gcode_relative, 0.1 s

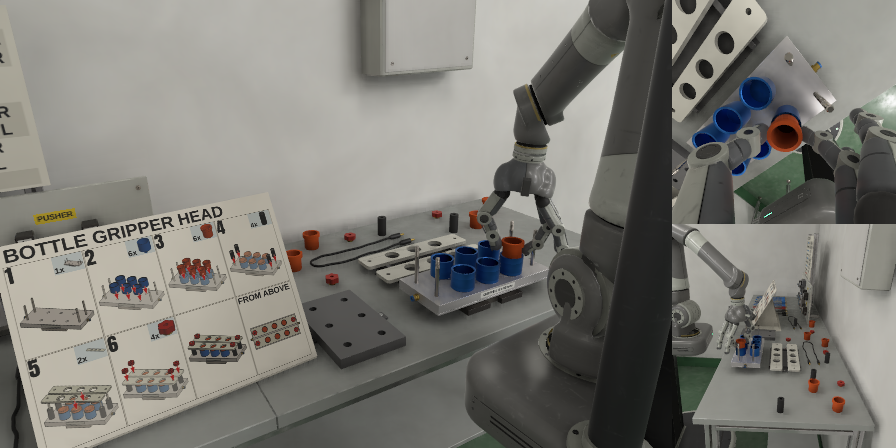R 344 -164 113, 6 5 -100, -75 -66 -8, 36, tips 0 -31 176, 30 94 176, 0 28 178, -30 94 176. Base. Camera -268 625 524, 80 -48 -36, -53 -85 -4

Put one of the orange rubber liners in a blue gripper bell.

G91 G1 X-0.4 Y0.4 Z-0.4 A0.0 B0.0 C0.0 S21.5
